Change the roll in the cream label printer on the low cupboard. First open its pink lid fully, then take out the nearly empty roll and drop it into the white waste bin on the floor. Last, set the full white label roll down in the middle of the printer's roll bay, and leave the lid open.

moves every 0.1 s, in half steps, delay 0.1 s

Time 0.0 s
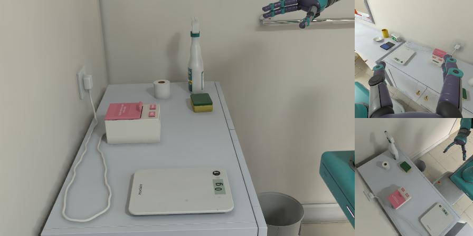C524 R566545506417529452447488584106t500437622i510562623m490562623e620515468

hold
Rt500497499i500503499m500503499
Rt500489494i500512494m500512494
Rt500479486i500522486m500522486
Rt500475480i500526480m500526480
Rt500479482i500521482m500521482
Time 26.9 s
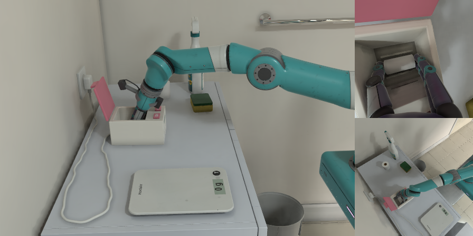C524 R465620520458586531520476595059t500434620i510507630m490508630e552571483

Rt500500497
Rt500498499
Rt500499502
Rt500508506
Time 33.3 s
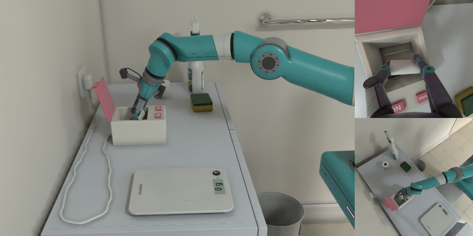C524 R467610520458585530517475595041t500453622i510505630m490511631e554565483

R528440501499500503500t500501502
R534442500499500503500t500495502
R534450500
R522470500t500499499
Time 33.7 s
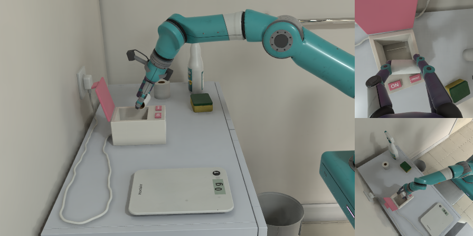C524 R473598520455584530518476595044t500451624i510506630m490512631e560552482

Rt500501497
Rt500501495
Rt500500495
R505500502t500499497
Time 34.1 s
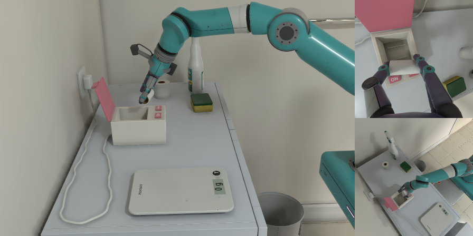C524 R475596520455585530518476595044t500450620i510506630m490511631e563548482

R526500516500508500500t500498501
R553500533500516500500t500503504
R577498548499524498500
R591498554499528498500
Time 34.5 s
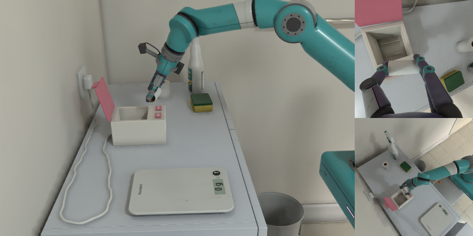C524 R482596524458584533524476594045t500449621i510506630m490510630e566543482

R595500557499530498500
R597500558499530498500t500503501
R596500561498530496500t500502501
R598500560498530496500t500500502
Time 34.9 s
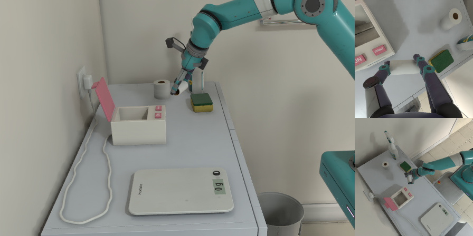C524 R502596536465585540543477587044t500450622i510506630m490511631e577533484

R596500559499530498500t500498501
R596500559499530498500t500498501
R596504561498530496500t500498500
R596512561498530496500
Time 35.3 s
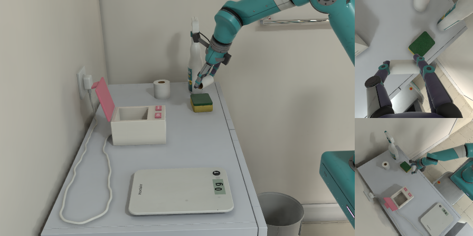C524 R522596548475586545560477577047t500447623i510506630m490510631e586528486

R594520560501530497500
R591528559501530497500
R588538558499530498500
R587546556499528498500
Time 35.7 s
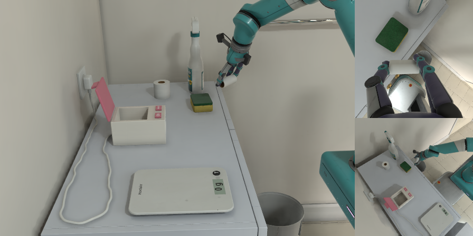C524 R541600560486586549574477563047t500446623i510506630m490510631e592526489

R582556554499526498500
R576566551501526497500
R569574547501524497500
R565580543499522498500
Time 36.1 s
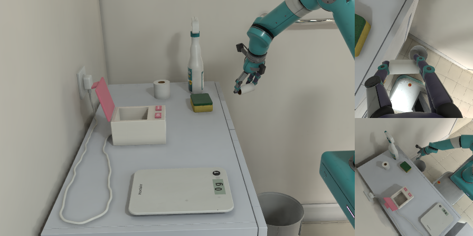C524 R558613571496587550585477548047t500446623i510506630m490510631e595529496

R559588540499520498500
R553592538499518498500
R548596536502518499500
R544598533502516499500
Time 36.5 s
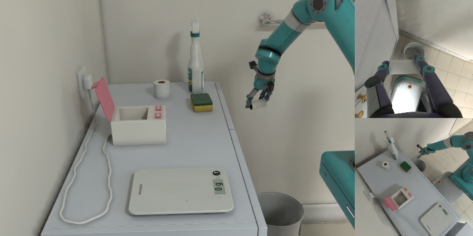C524 R570631579503587549590476536047t500446623i510506630m490510631e594537507

R543600532500516500500
R543600532500516500500
R542598533502516499500
R542600533502514499500
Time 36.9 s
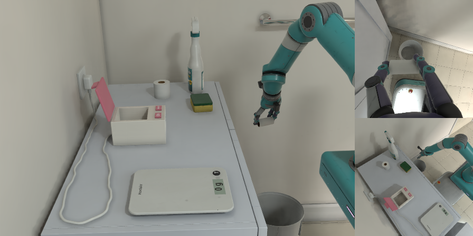C524 R580652586509587548594476525047t500446623i510506630m490510631e593550519

R542600534502514499500
R542598534500516500500
R542598534500516500500
R542598534501516497500
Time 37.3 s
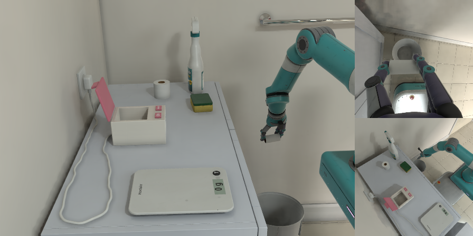C524 R589672592515587546596476515047t500446623i510506630m490510631e594567528

R542596533502514499500
R538590530502514499500
R532576526502512499500
R524558521502508499500
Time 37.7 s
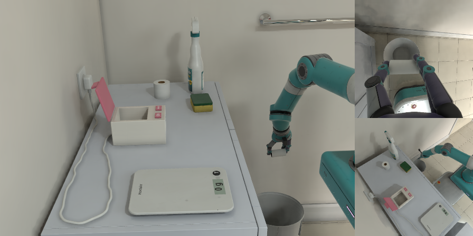C524 R598691598521587544597475504048t500446623i510506630m490510631e598588533

R512532514
R504512507
R499500503500500500500
hold
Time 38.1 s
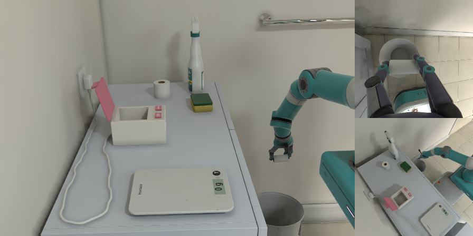C524 R600697600522587544597475502048t500446623i510506630m490510631e600599533

hold
Rt500499500m500499500
Rt500492500m500499500
Rt500490499m500499500
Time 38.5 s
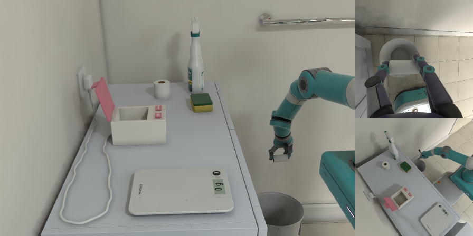C524 R600697600522587544597475502048t500445623i510506630m490510631e600599533

Rt500492498m500499500
Rt500488495m500501500
Rt500487493m500501500
Rt500489494
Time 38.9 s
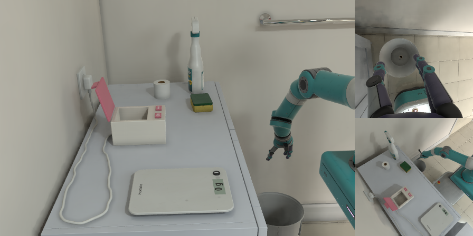C524 R600697600522587544597475502061t500432620i510506630m490510631e600599533

Rt500493496
hold
hold
R493472495501498502500t500501500
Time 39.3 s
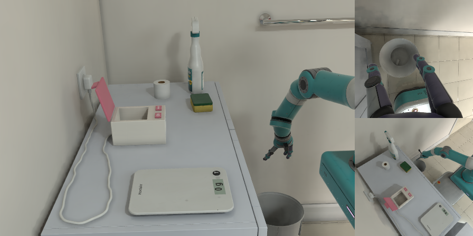C524 R600697600522587544597475502071t500423615i510506630m490510631e600599533

R483440489504496503500t500501500
R474412484504494503500
R469400480504494503500t500499499
R468392478504494503500
